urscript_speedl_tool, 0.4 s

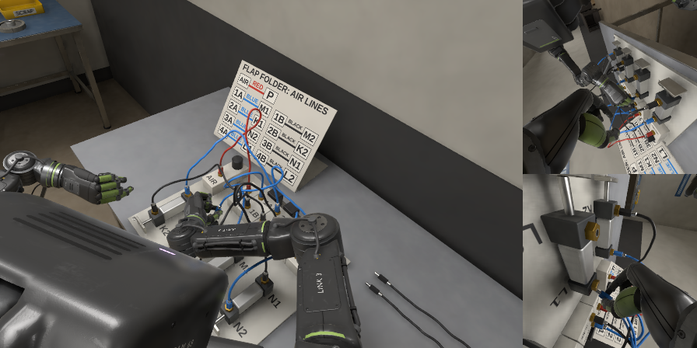R -87 749 588, 63 52 58, -68 0 74, 0, tips 16 36 124, 16 56 125, 6 45 62, -10 44 56, -22 42 51. L -317 650 582, 73 34 60, -64 0 77, 11, tips 15 -28 124, 15 -66 125, 6 -43 74, -10 -40 66, -21 -39 60. Base. Camera 826, 4 71 70, 100 -6 0

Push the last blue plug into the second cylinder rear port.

speedl(in_tool([0.001, -0.001, -0.013, -0.03, 0.08, -0.02]), a=5) # right
rq_move(255) # right
set_thumb([0.000, 0.000, 0.000]) # right
set_index([0.000, 0.000, 0.000]) # right
set_middle([0.000, 0.000, 0.000]) # right
set_ring([0.000, 0.000, 0.000]) # right
set_little([0.000, 0.000, 0.000]) # right
speedl(in_tool([0.000, 0.000, 0.000, 0.00, 0.00, 0.00]), a=5) # left
rq_move(225) # left
set_thumb([0.000, 0.000, 0.000]) # left
set_index([0.000, 0.000, 0.000]) # left
set_middle([0.000, 0.000, 0.000]) # left
set_ring([0.000, 0.000, 0.000]) # left
set_little([0.000, 0.000, 0.000]) # left
set_base([0.000, 0.000, 0.000])
